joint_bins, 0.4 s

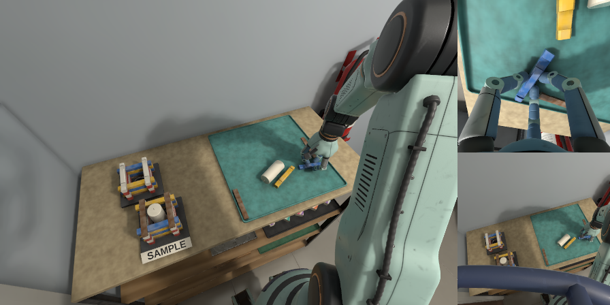R joints 37 27 113 7 35 -31, 346 -278 917, 0 -1 -100, 98 -21 0, 20, tips 0 -19 147, 15 10 146, -14 10 147. Torso joints 287. Base. Head -22 51. Camera 43 182 1533, 59 -23 -77, -37 -93 0

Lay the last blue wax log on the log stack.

126 110 128 125 146 132 2 128 129 128 129 127 128 128 127 128 128 128 128 128 128 128
